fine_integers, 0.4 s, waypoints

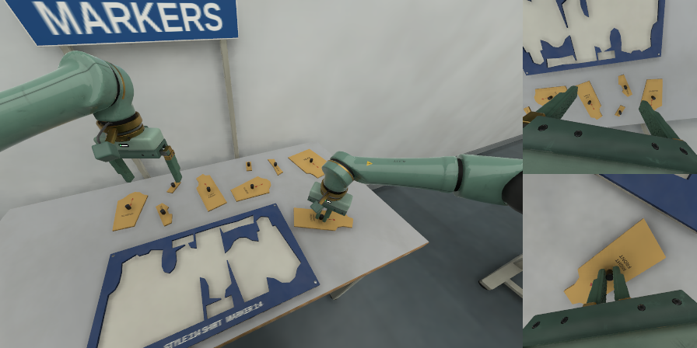R 500 -197 25, 0 0 -100, 51 86 0, 13. L 477 268 227, 0 0 -100, 0 100 0, 110. Base. Camera 172 1 523, 73 1 -68, 1 -100 0
49975,-19704,2506,-8363,-30263,36,1269,47710,26811,22729,19,-31408,5,11000,0,0,0

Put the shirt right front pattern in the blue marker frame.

49916,-19694,2687,-8367,-30274,26,0,47703,26829,22726,18,-31415,6,11000,3,7,0
